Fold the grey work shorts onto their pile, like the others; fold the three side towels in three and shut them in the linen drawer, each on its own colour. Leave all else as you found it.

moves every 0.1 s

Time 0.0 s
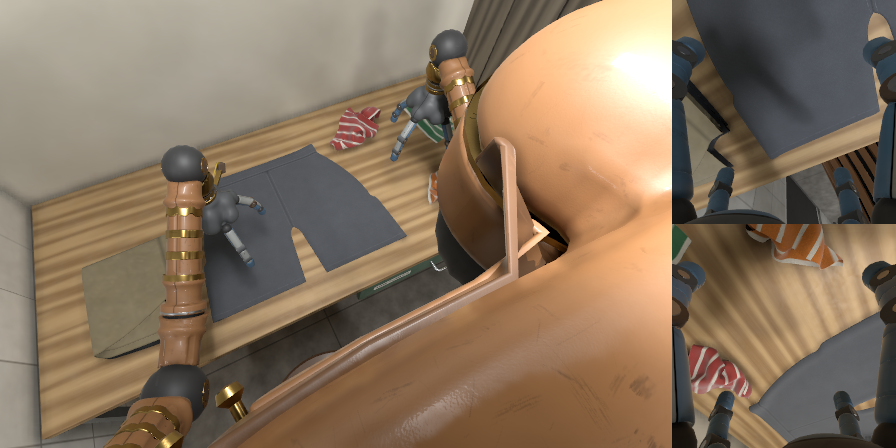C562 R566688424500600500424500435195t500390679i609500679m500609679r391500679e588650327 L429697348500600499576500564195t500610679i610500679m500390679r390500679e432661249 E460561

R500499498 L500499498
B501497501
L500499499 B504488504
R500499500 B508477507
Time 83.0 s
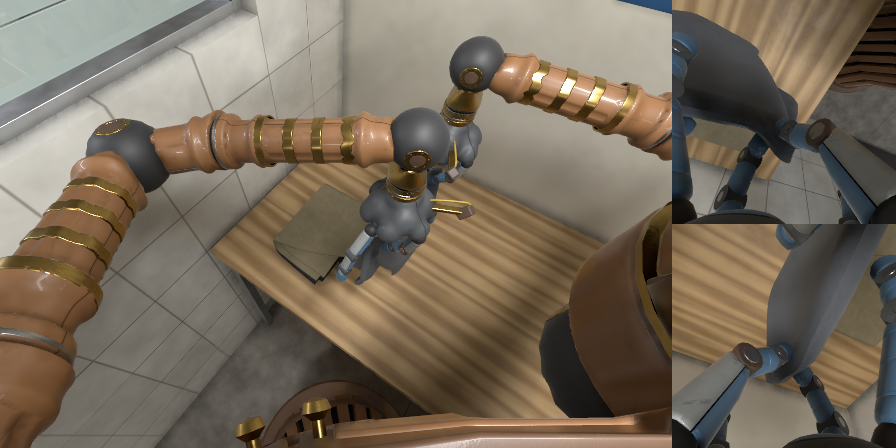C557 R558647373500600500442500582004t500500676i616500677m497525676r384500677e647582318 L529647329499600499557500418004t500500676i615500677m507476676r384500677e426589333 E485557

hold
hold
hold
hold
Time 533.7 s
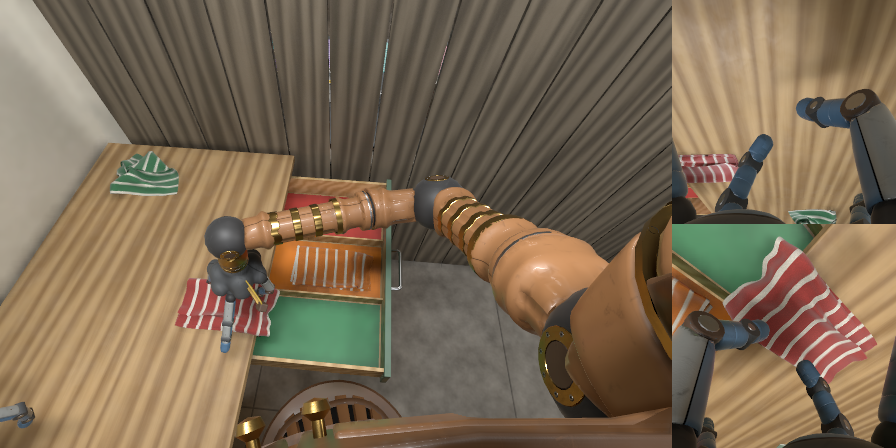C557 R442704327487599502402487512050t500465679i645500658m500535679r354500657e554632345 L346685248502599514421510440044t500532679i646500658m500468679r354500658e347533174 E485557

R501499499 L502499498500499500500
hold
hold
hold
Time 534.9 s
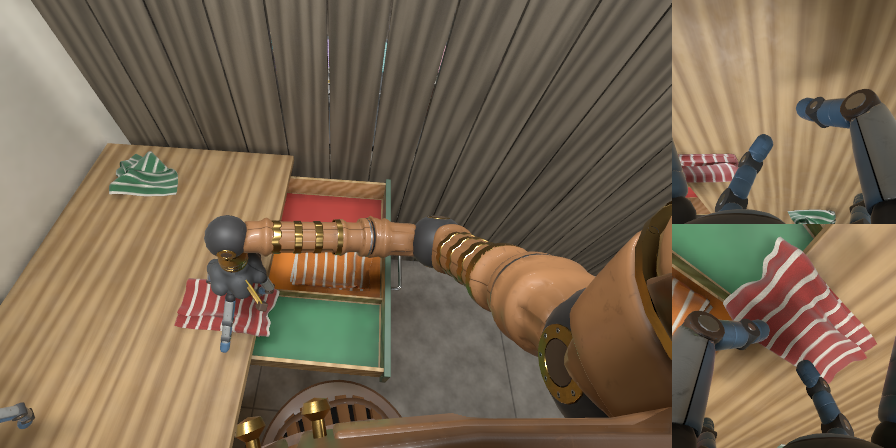C557 R442703327487599501402487511050t500465679i645500658m500535679r354500657e555648330 L346685248502599514422510439044t500532679i646500658m500468679r354500658e347533174 E485557

Re495518477
Re494517477
Re493516477
Re493515477
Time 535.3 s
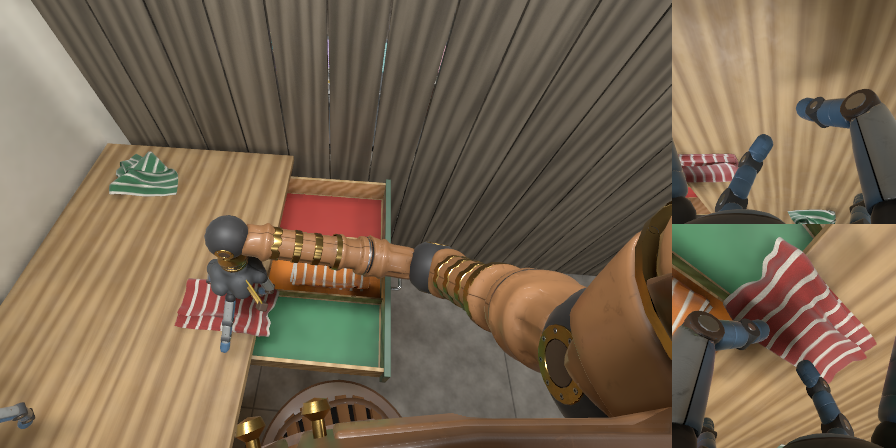C557 R442704328487599501402487511050t500465679i645500658m500535679r354500657e553656319 L346685248502599514422510439044t500532679i646500658m500468679r354500658e347533174 E485557

Re492514478
R501499499e492513478
Re491511479
Re491510479
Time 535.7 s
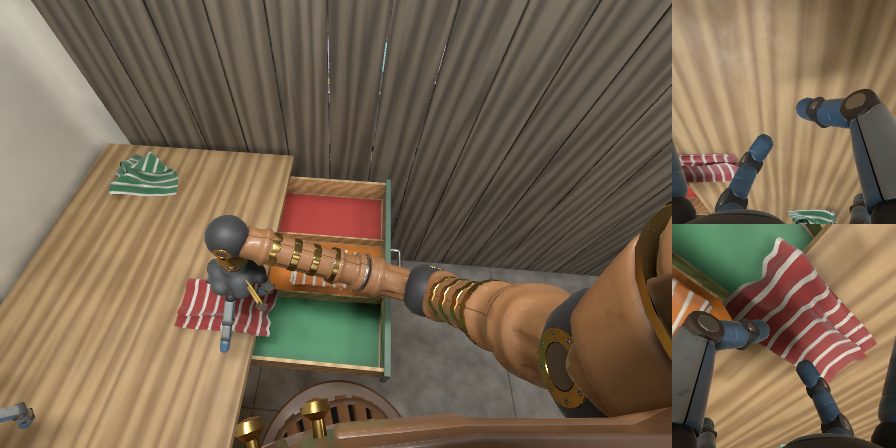C557 R442703327487599501402487511050t500465679i645500658m500535679r354500657e550662309 L346685248502599514422510439044t500532679i646500658m500468679r354500658e347533174 E485557

Re491509480
Re491508481
Re492507483
Re492506484
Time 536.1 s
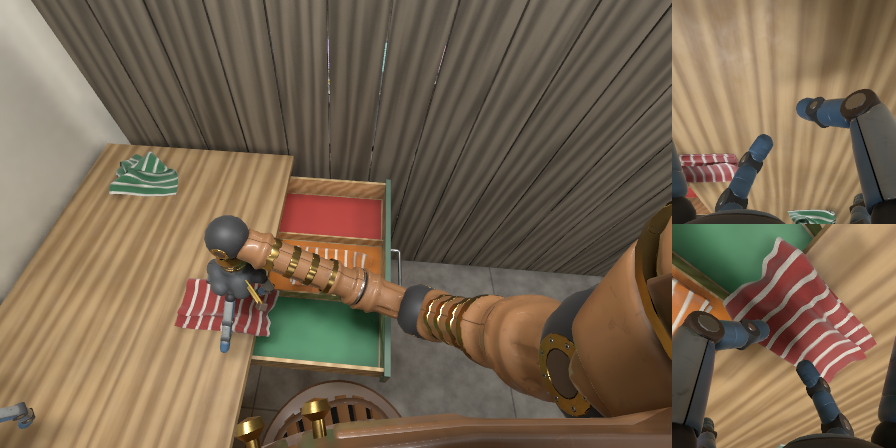C557 R442703328487599501402487511050t500465679i645500658m500535679r354500657e547666300 L346685248502599514422510439044t500532679i646500658m500468679r354500658e347533174 E485557

Re492505484
Re492505485
Re492504487
Re493503488
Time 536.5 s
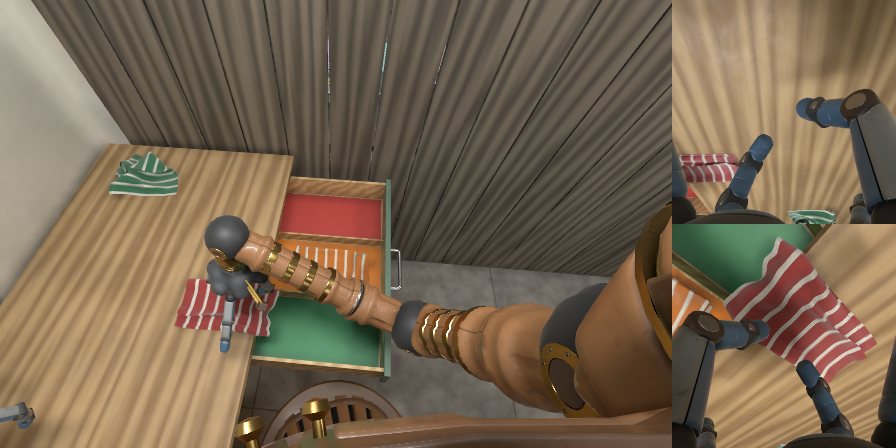C557 R442703328487599501402487512050t500465679i645500658m500535679r354500657e544669293 L346685248502599514422510439044t500532679i646500658m500468679r354500658e347533174 E485557

Re493503488
Re493503489
R503500499501500502500t500495500m500505500
R508500498501500505500t500490500m500510500
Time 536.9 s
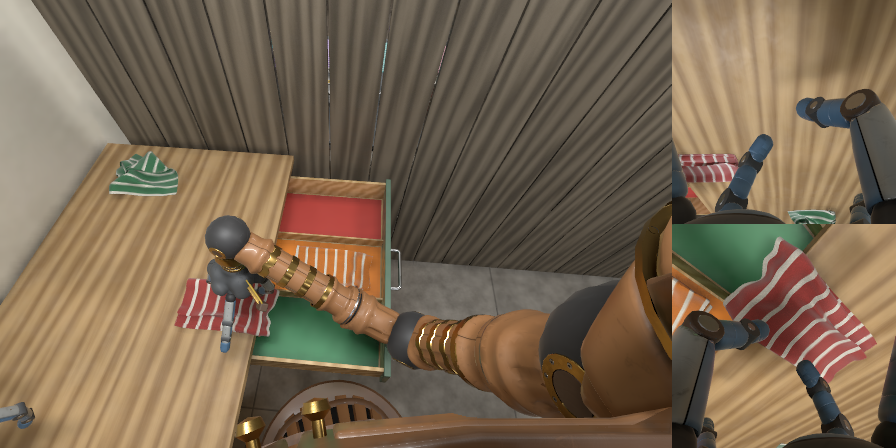C557 R442703328486599502402485511052t500464679i645500658m500536679r354500657e542670287 L346685248502599514422510439044t500532679i646500658m500468679r354500658e347533174 E485557

R515501497501500508500
R520501497501500512500
R521502496502500514500
R522504496502500514500
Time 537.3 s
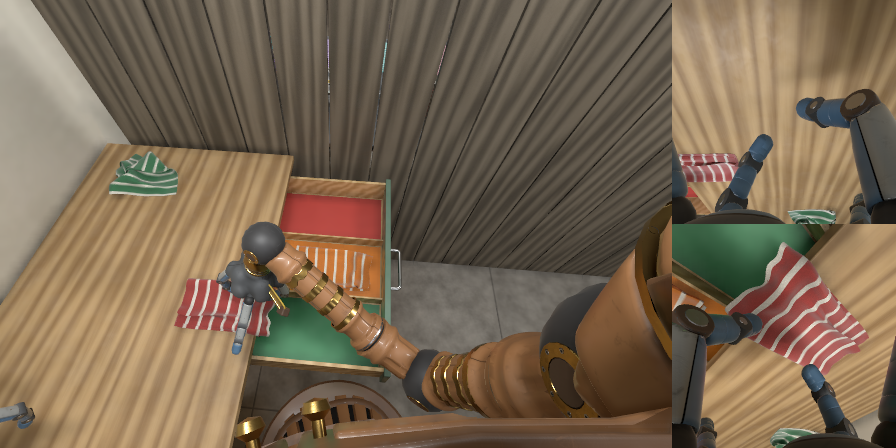C557 R449704326469595503406469511069t500455679i645500658m500544679r354500657e549675267 L346684248502599514422510439044t500532679i646500658m500468679r354500658e347533174 E485557

R521506496502499514500
R521506496502500515500e509498442
R521506496502500515500
R521507496502500514500
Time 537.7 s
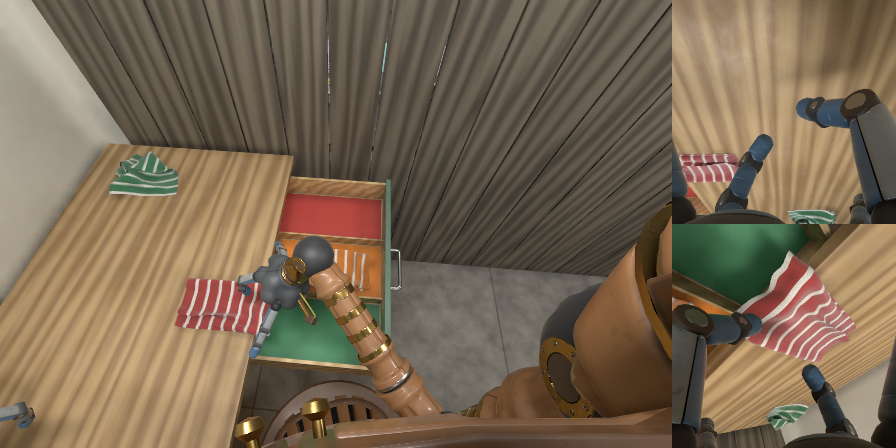C557 R457706325448585504415448509069t500455679i645500658m500545679r354500657e553674241 L346685249502599514422510439044t500532679i646500658m500468679r354500658e347533175 E485557

R521508497502500514500
R521509496502500515500e509492464
R521511496502501515500e512492470
R521514496502501514500e510492474
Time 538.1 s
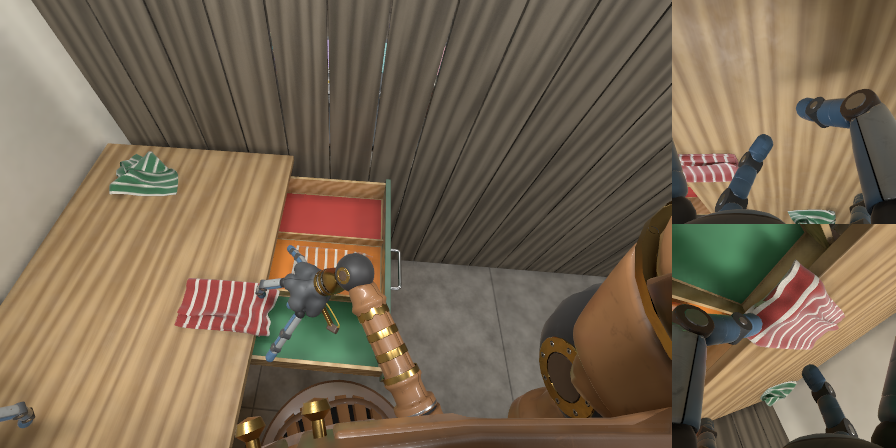C557 R465710324430571507429430507070t500455679i645500658m500545679r354500657e557671225 L346685249502599514422510439044t500532679i646500658m500468679r354500658e346533175 E485557

R520516497502500514500e509493480
R519517499501500515500
R516518499501500515500
R511517500501501515500
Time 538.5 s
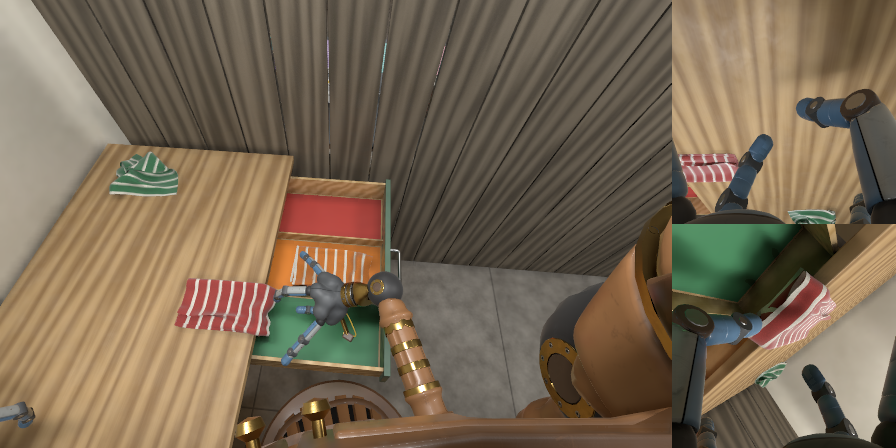C557 R473717323416554508447416505070t500455679i645500658m500545679r354500657e559669218 L346685249502599514422510439044t500532679i646500658m500468679r354500658e346533175 E485557

R507516499501501515500
R506516499502500515500
R505514499502500513500
R503511499501500510500
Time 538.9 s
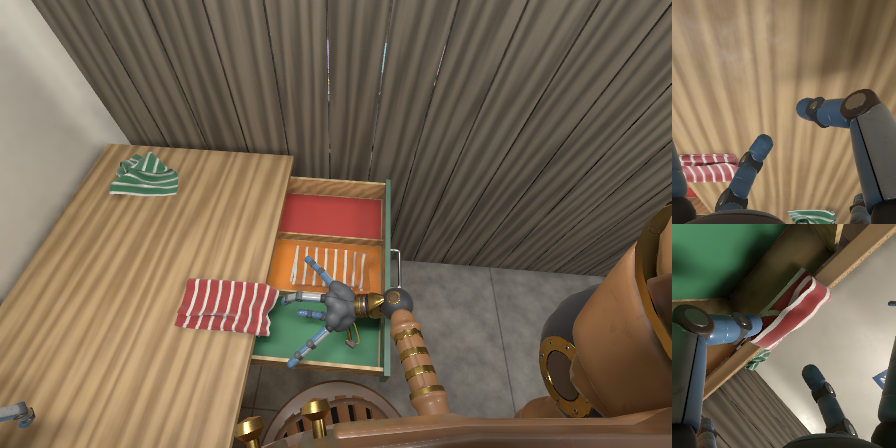C557 R475724323406533509467406503070t500455679i645500658m500545679r354500657e558669219 L346685249502599514422510439044t500532679i646500658m500468679r354500658e346533175 E485557

R501507499500500506500
hold
hold
R501500499500500500500
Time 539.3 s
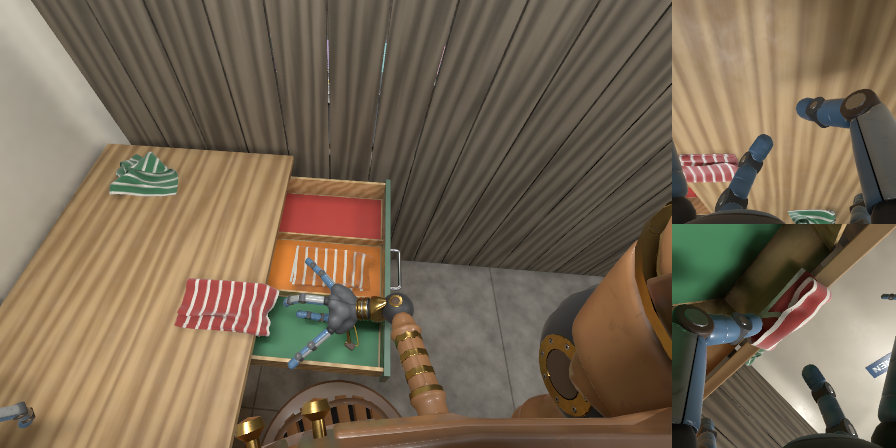C557 R475725323405528509472404503070t500455679i645500658m500545679r354500657e558670220 L346685249502599514422510439044t500532679i646500658m500468679r354500658e346533175 E485557

R501500499
hold
R500500500
R498501500500500501500
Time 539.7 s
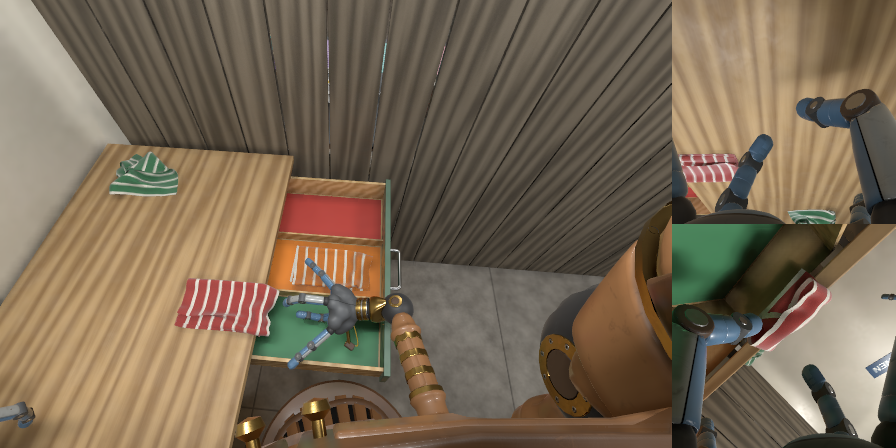C557 R474726323404528509472404503070t500455679i645500658m500545679r354500657e558670221 L346685249502599514422510439044t500532679i646500658m500468679r354500658e346533175 E485557

R496503500
R496503499500500501500
R496503499
R496503499501500501500
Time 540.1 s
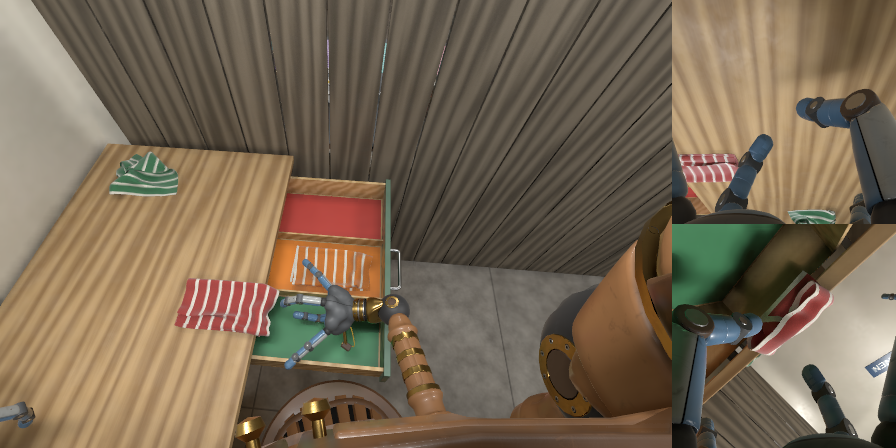C557 R472727323404527509474404503070t500455679i645500658m500545679r354500657e558670222 L346685249502599514422510439044t500532679i646500658m500468679r354500658e346533175 E485557

R497503500
R497503500500500501500
R497503500
R496503500500501501500
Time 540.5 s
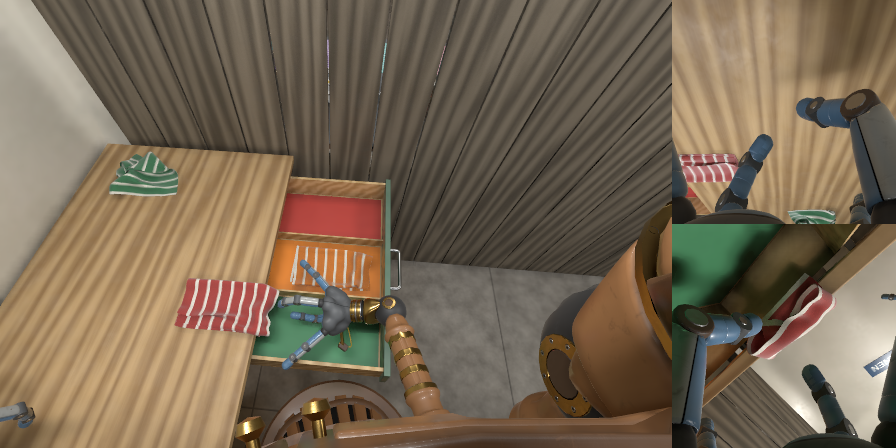C557 R470729323404525510475403502070t500455679i645500658m500545679r354500657e557670223 L346685249502599514422510439044t500532679i646500658m500468679r354500658e346533175 E485557

R496503500
R496503500500500501500
R497503500
R497502500500500501500
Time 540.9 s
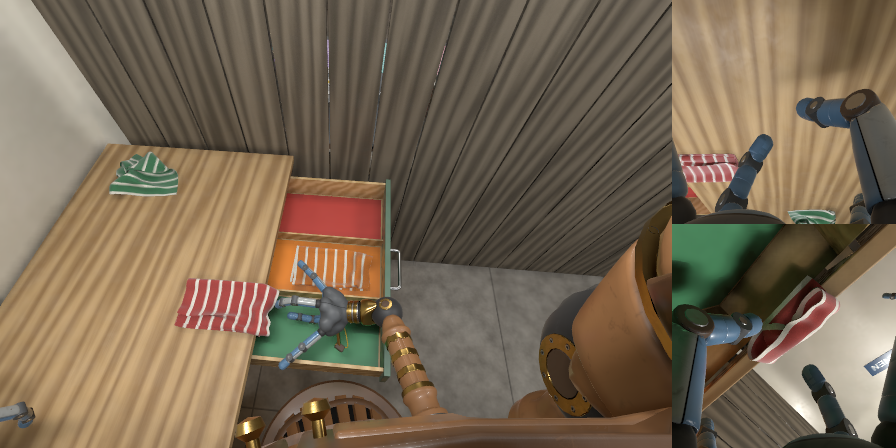C557 R468730324403524510476403502070t500455679i645500658m500545679r354500657e557671224 L346685249502599514422510439044t500532679i646500658m500468679r354500658e346533175 E485557

R497503500
R497503501500500501500
R497502501
R497503500501500501500
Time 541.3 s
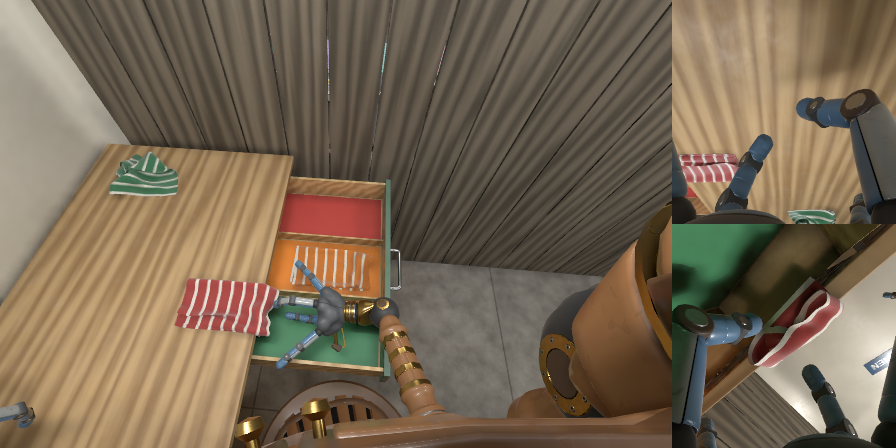C557 R466732324403522510478403502070t500455679i645500658m500545679r354500657e557671226 L346685249502599514422510439044t500532679i646500658m500468679r354500658e346533175 E485557

R496503499
R496502500500500501500
R497502500500500502500
R497503500
